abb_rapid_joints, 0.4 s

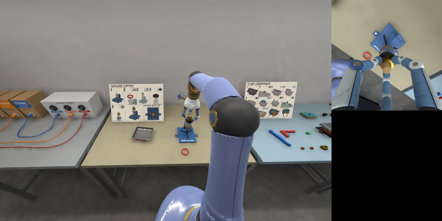R joints 3 20 3 84 -1 76 74, 529 -13 1027, 0 0 -100, 27 -96 0, 25, tips 0 -20 146, 18 11 146, -19 10 146. Torso joints 455. Base. Camera 26 149 1491, 78 -2 -63, -3 -100 0
MoveAbsJ [3.5,19.5,2.8,84.3,-1.2,76.3,74.1], vmax, fine, tool0;
g_MoveTo 25.1;
Set_thumb [0.0,-20.0,146.1];
Set_index [17.6,10.7,146.1];
Set_middle [-18.5,10.0,146.0];
Set_torso [454.9];
Set_base [0.0,0.0,0.0];

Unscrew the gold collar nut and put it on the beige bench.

MoveAbsJ [9.8,19.6,10.9,84.6,-3.6,76.0,20.6], vmax, fine, tool0;
g_MoveTo 10.1;
Set_thumb [0.0,-2.1,137.2];
Set_index [-4.4,-3.3,133.1];
Set_middle [4.3,-1.1,133.1];
